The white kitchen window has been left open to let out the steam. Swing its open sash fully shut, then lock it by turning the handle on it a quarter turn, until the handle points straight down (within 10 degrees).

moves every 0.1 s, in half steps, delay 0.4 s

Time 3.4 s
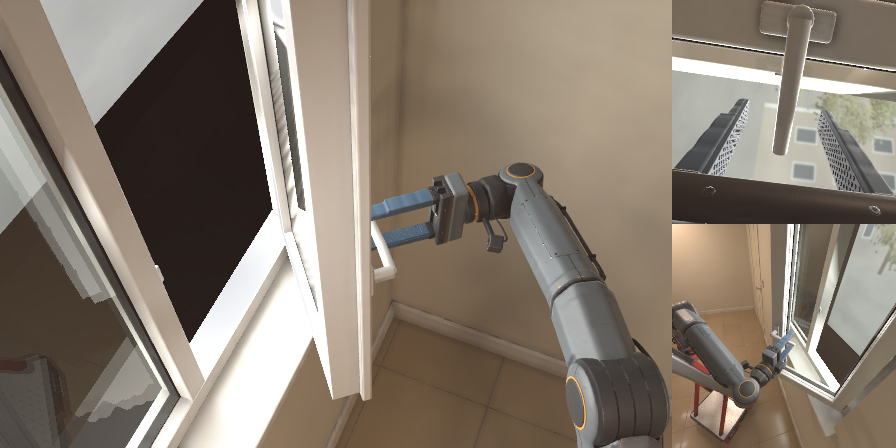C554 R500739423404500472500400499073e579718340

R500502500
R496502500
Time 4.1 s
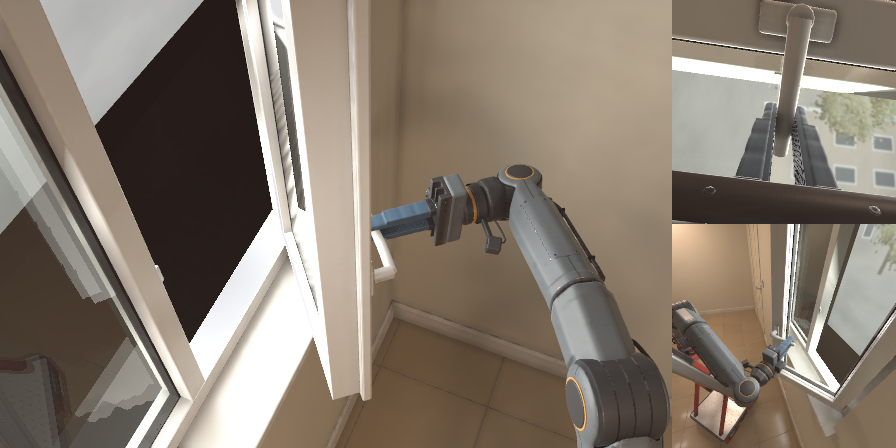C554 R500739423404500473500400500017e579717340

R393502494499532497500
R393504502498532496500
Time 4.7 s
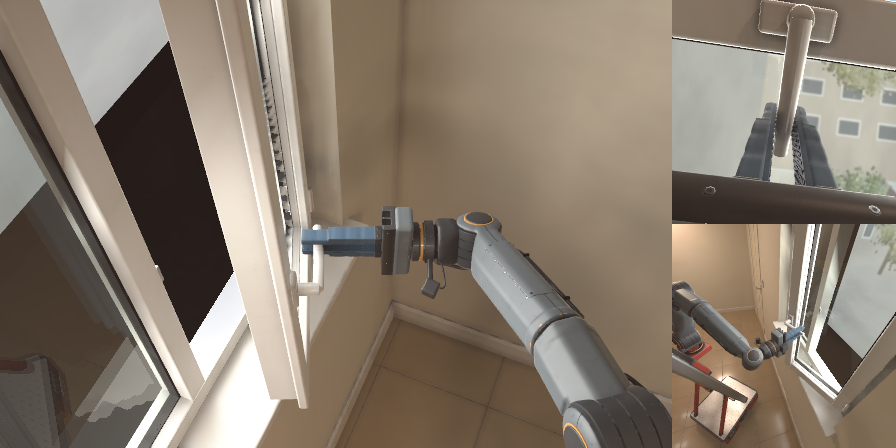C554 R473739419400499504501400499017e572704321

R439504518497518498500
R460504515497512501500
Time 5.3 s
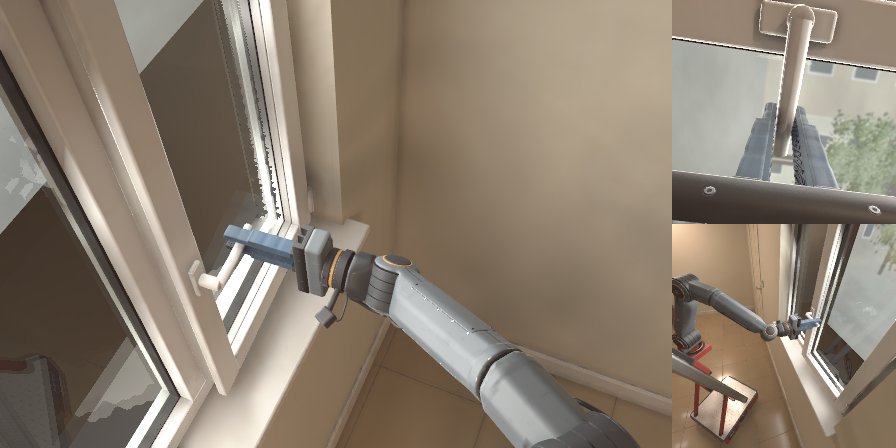C554 R444739423407500537500400499017e560701312

R492506505498502499500
hold
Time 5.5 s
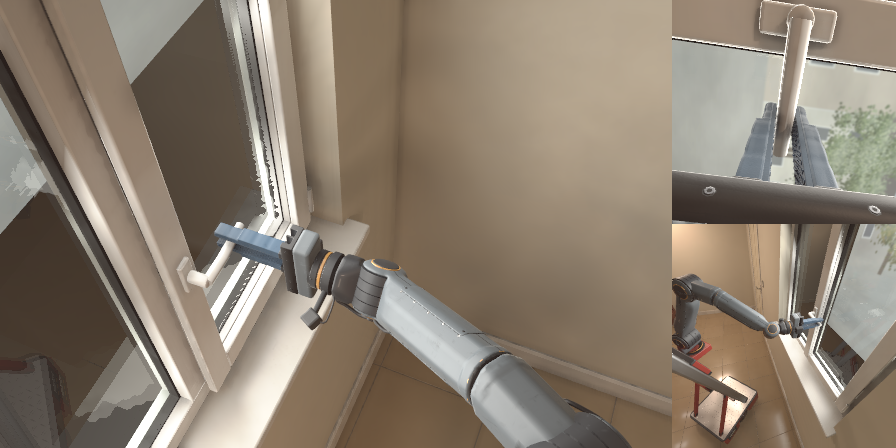C554 R442739424408499540500400499017e559702312

hold
R492518505488500504500
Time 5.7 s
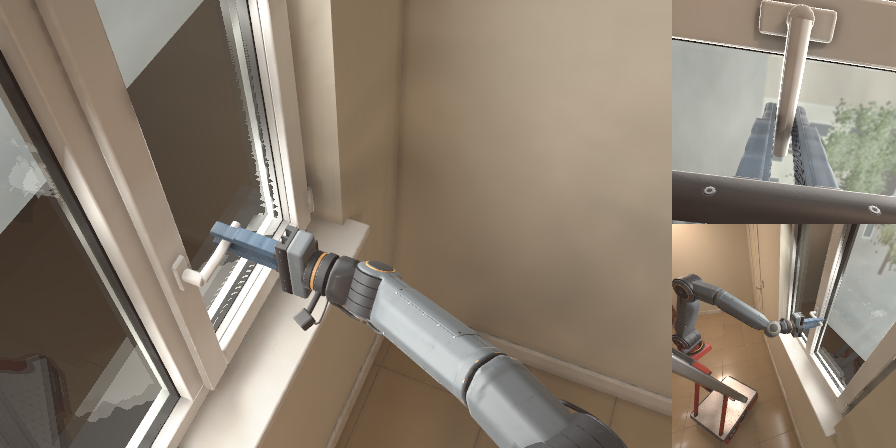C554 R440739425409499542500400499017e558702312

R493532500478498510500
R489556495456498517500
R487576487440498524500
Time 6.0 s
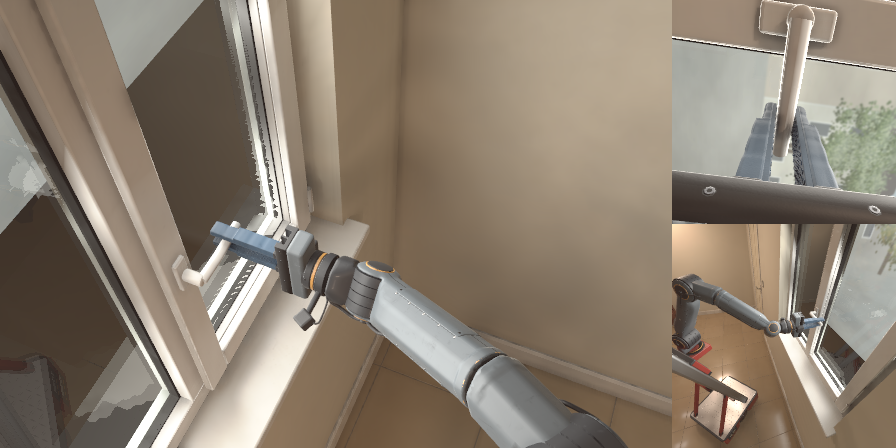C554 R440739425409499542500400499017e558702312

R482582477428498528500
R477580465422498531500
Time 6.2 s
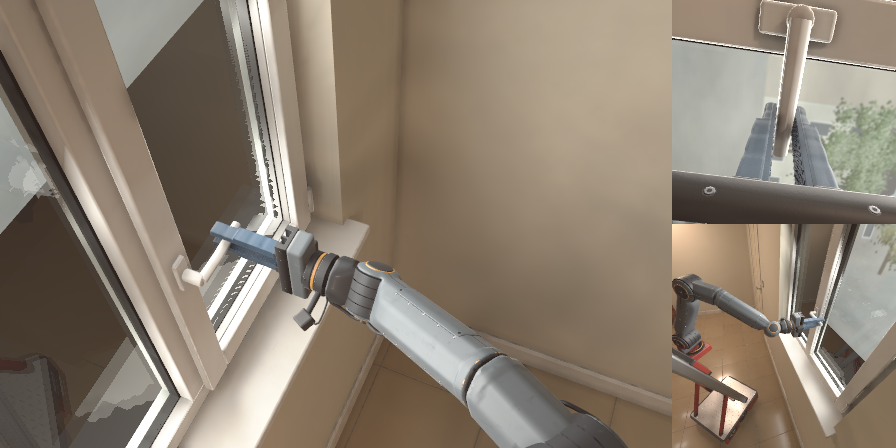C554 R440739425409499542501400500017e558702312

R472572454422496531500
R468564445423496529500
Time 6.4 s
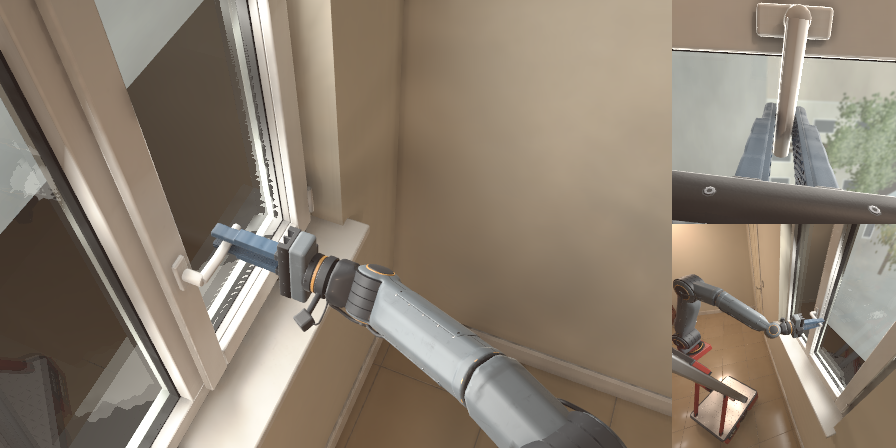C554 R440741425409498542507401511017e557703313

R464552437424494531500
R461540433427494530500
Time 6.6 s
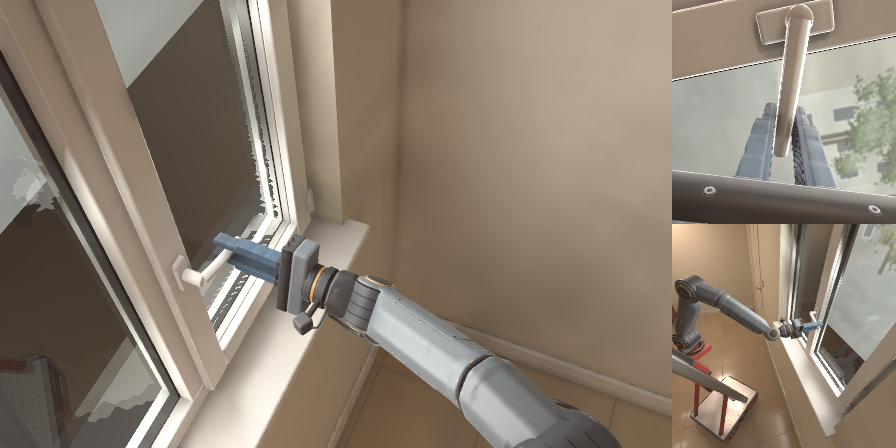C554 R439746424409498542516405528017e556704314

R461528433433494529500
R462518436441494527500
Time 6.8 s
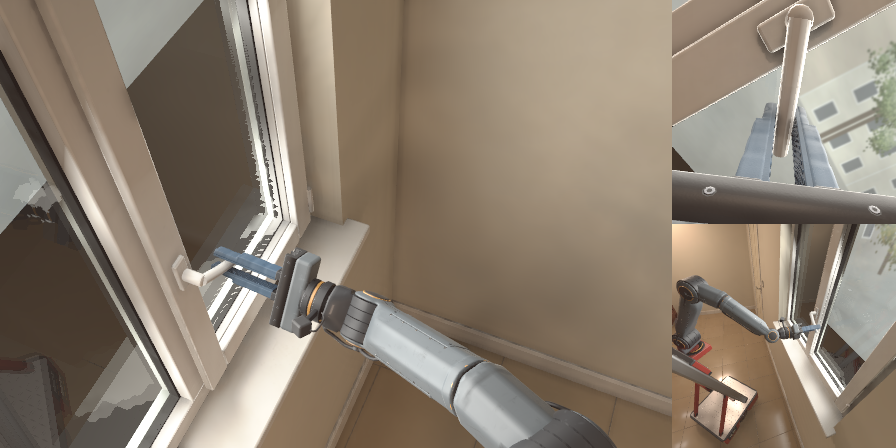C554 R438753420410498543529424557017e555704313

R466510441450494523500
R469504448461494518500
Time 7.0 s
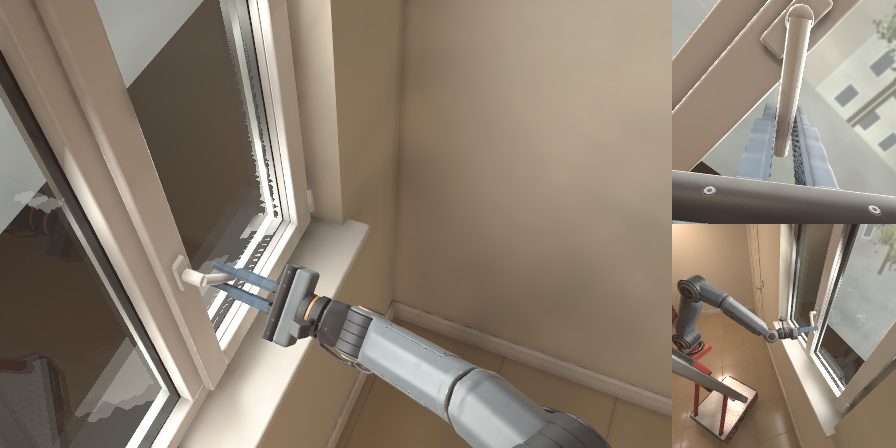C554 R436757416410499544537445575017e553704312

R473502460478494512500
R479500473492494505500
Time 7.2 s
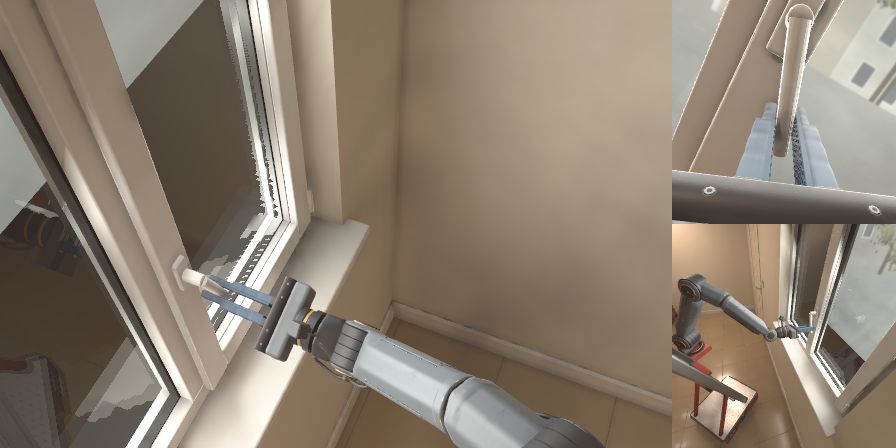C554 R434759412410499544541464584017e553703310

hold
hold
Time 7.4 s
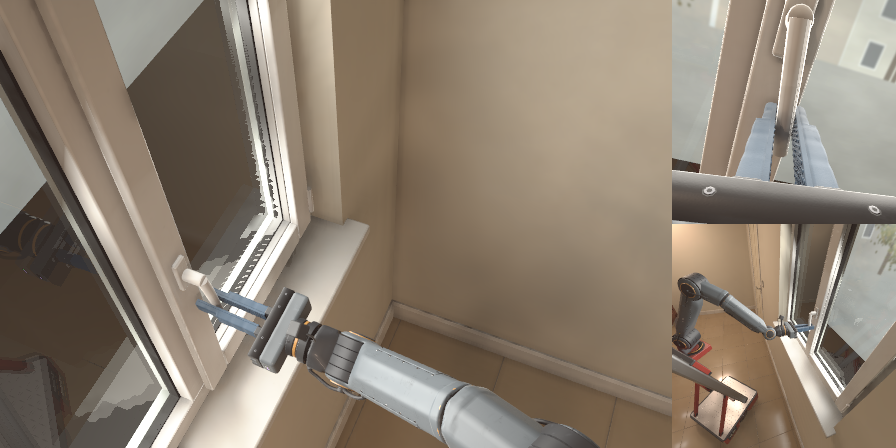C554 R432761407410500544544489589017e552702308

R480500478499494502528
hold
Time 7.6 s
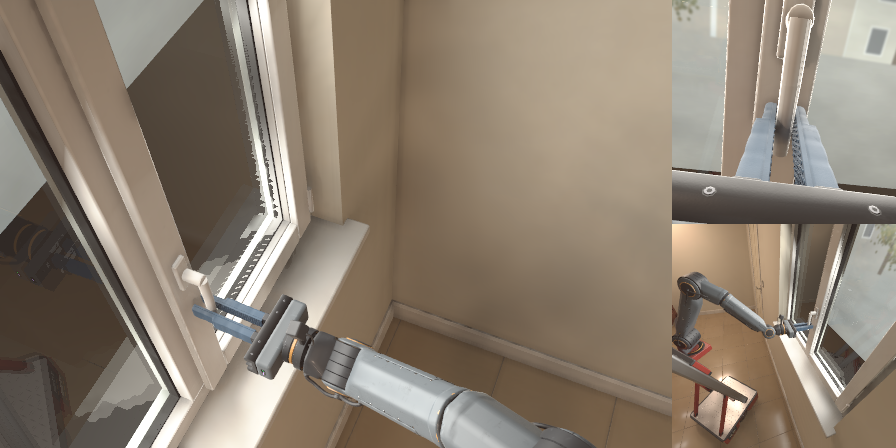C554 R431761405410500544544500590017e552702307

hold
hold
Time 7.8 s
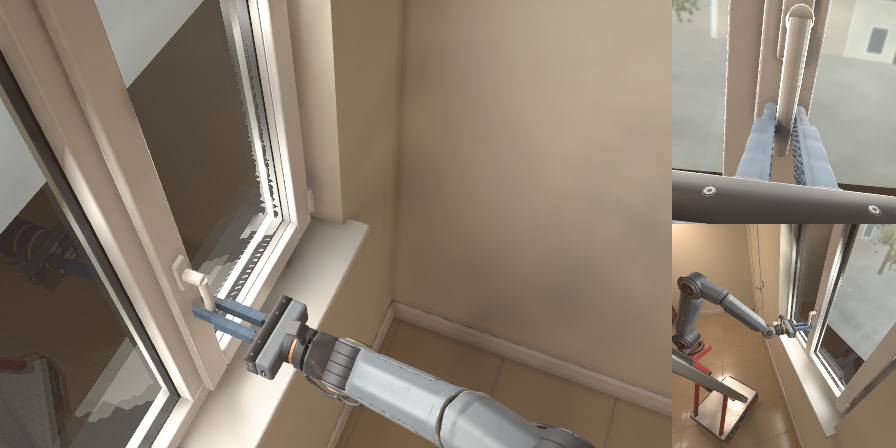C554 R431761405410500544544500590017e552702307

R489500491
hold
R503498499500498500540
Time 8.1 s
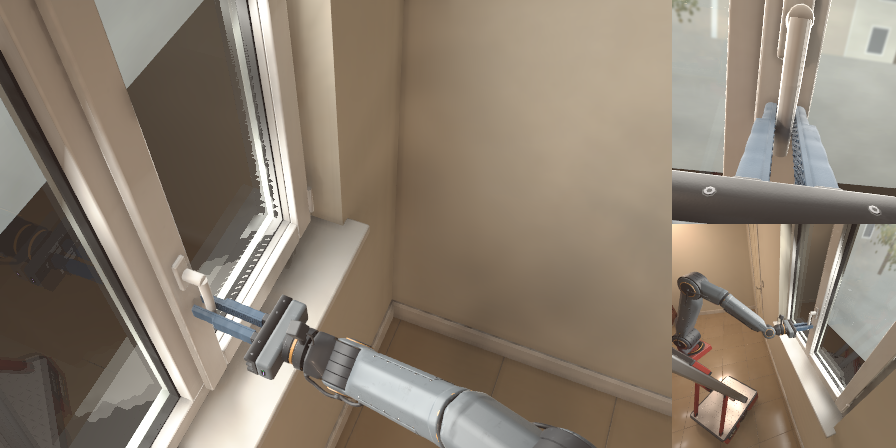C554 R430761404410500543543500590019e552702307

R527494503500498500540
R557488503499500502540
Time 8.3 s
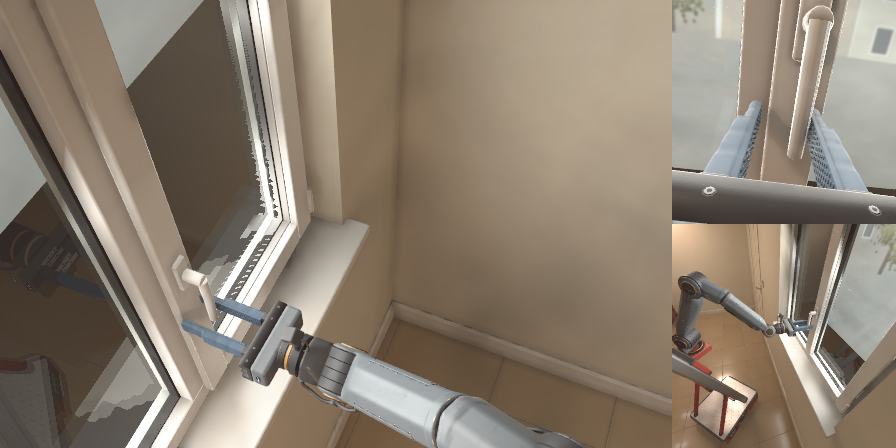C554 R428761402409500542542500591045e551702306

R579482486499500502540
R591480465500500500522
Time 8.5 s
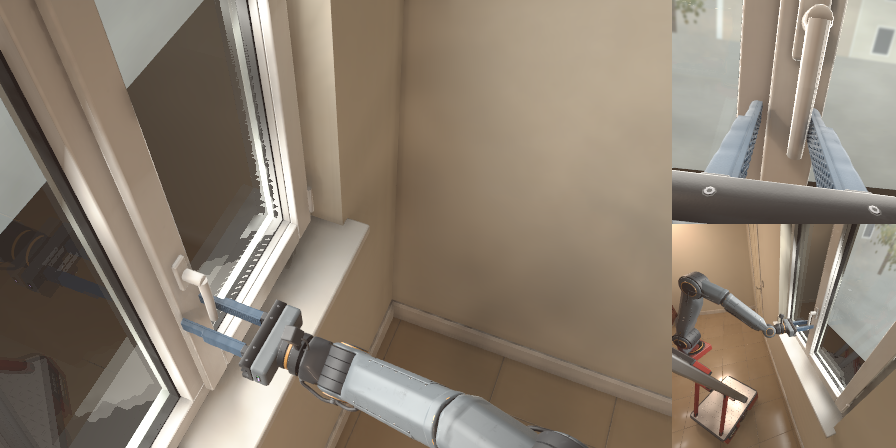C554 R428761402409500542542500591046e551702307

R594478455
R585480459
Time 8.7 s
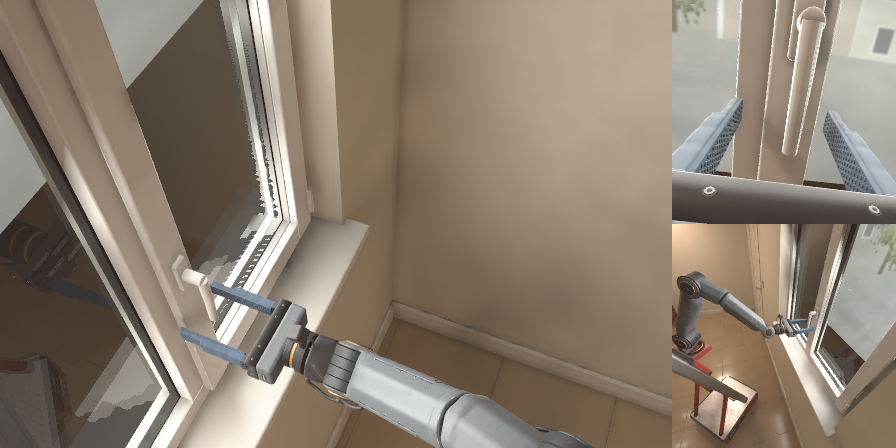C554 R432761402409500542542500591096e553701306

R551488471500498500500
hold
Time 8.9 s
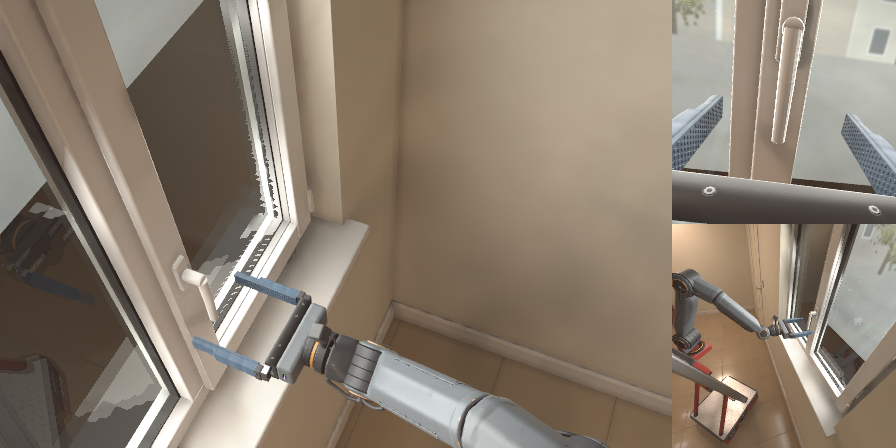C554 R441759400409500542542500591128e557699304

R497500501
hold
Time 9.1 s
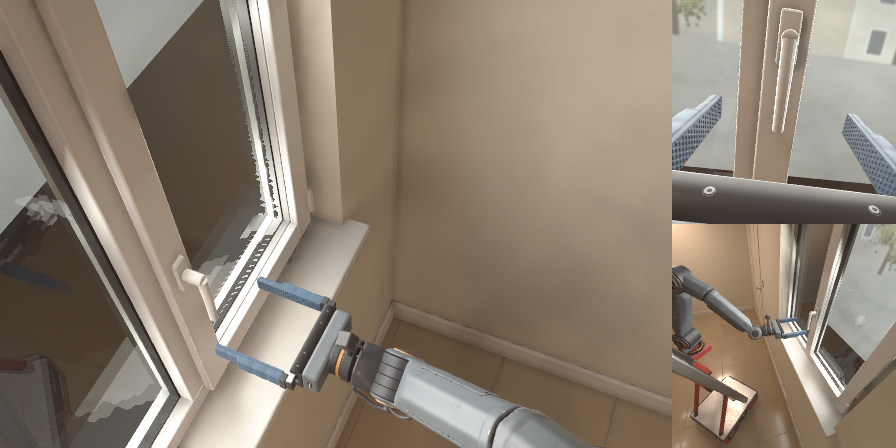C554 R451757396409500542542500591128e564695298

hold
R500500500
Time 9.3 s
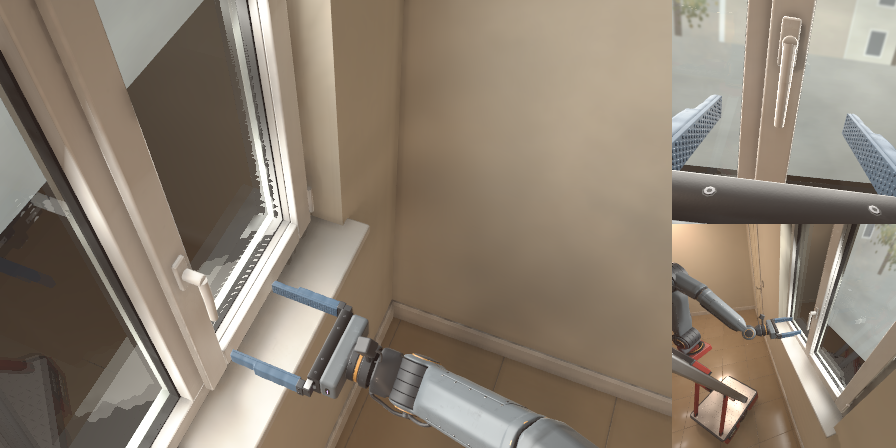C554 R456756393409500541541500591128e568693294

hold
hold
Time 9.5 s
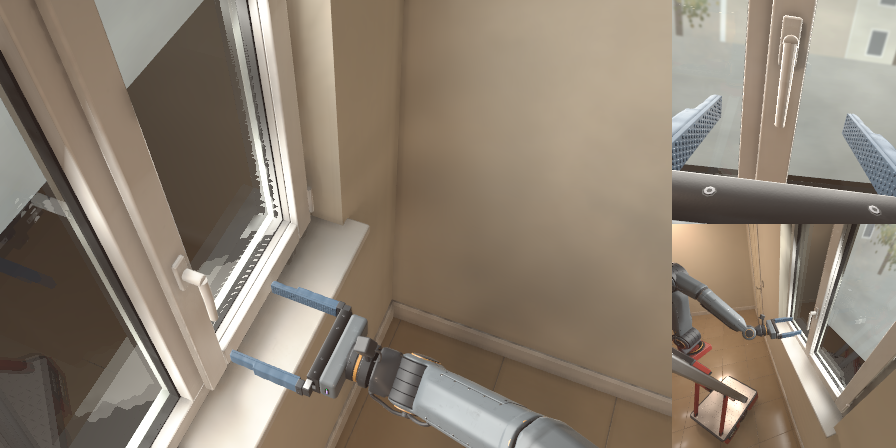C554 R455756393409500541541500591128e568693294

hold
hold
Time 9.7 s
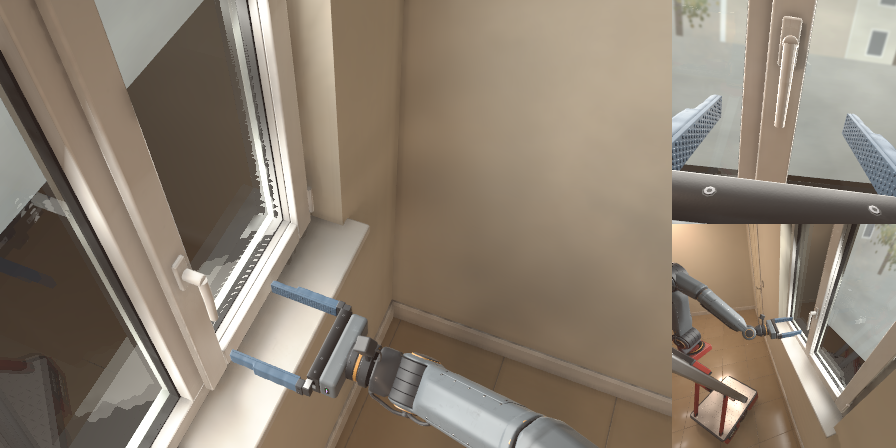C554 R455756393409500541541500591128e568693294

hold
hold
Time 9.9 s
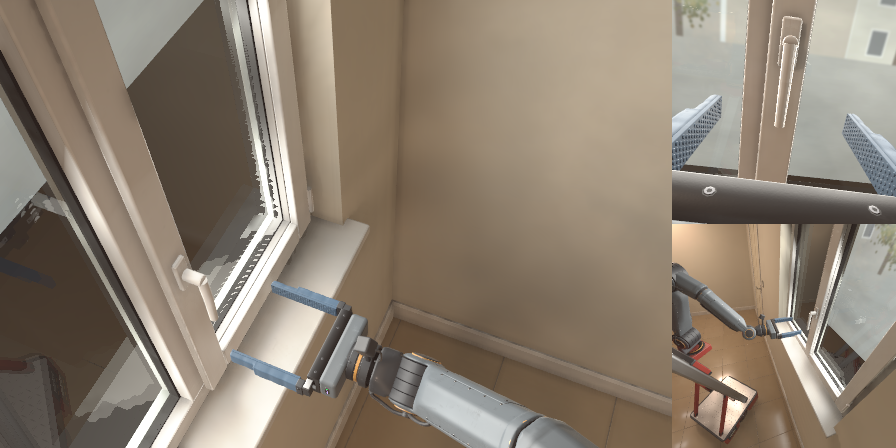C554 R455756393409500541541500591128e568693294

hold
hold
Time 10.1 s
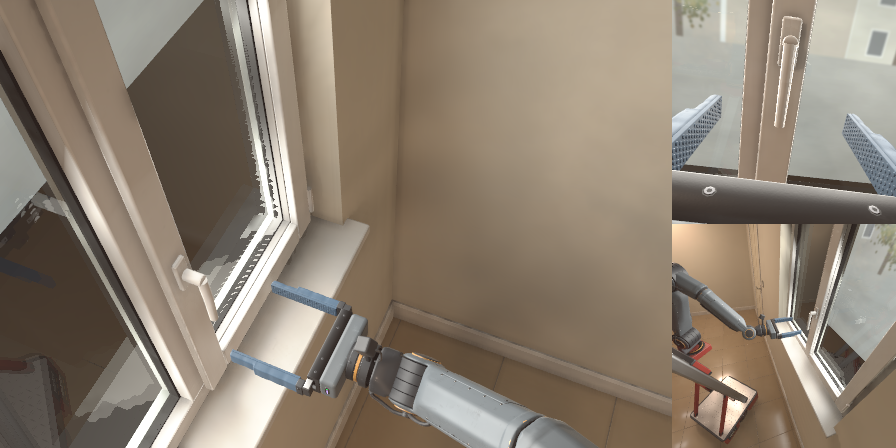C554 R455756393409500541541500591128e568693294

hold
hold
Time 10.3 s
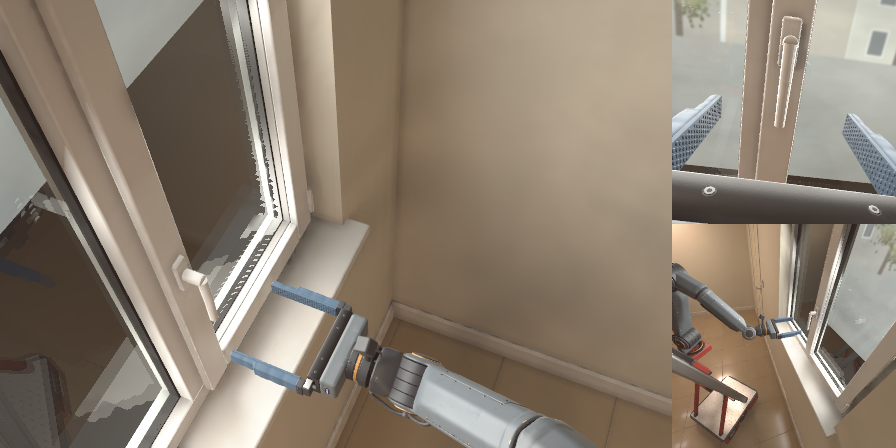C554 R455756393409500541541500591128e568693294

done
